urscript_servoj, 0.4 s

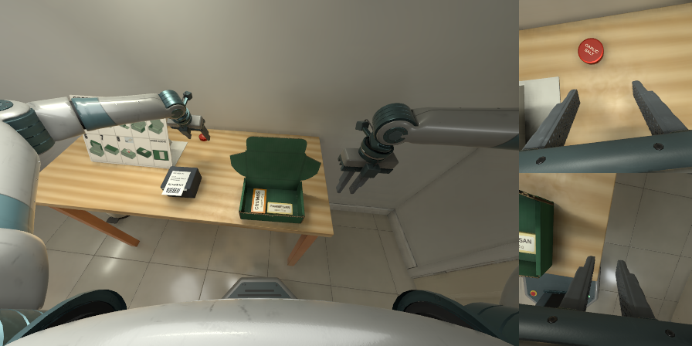R joints 100 60 -107 133 87 -80 77, 446 -290 972, 0 0 -100, -8 -100 0, 32. L joints 88 43 -104 90 66 -58 52, 770 288 920, 44 0 -90, -8 -100 -4, 80. Torso joints 746. Base. Head 0 52. Camera 131 0 1463, 61 0 -79, 0 -100 0
servoj([1.7389, 1.0490, -1.8740, 2.3207, 1.5189, -1.3989, 1.3410]) # right
rq_move(191) # right
servoj([1.5414, 0.7420, -1.8139, 1.5647, 1.1511, -1.0194, 0.9001]) # left
rq_move(97) # left
set_torso([0.746])
set_base([0.000, 0.000, 0.0000])
set_head([0.0010, 0.9069])

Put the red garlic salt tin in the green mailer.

servoj([1.4483, 0.6386, -1.7650, 1.2469, 1.1732, -0.8822, 0.8050]) # left
set_base([0.000, 0.000, -0.0001])
set_head([-0.0006, 0.9069])
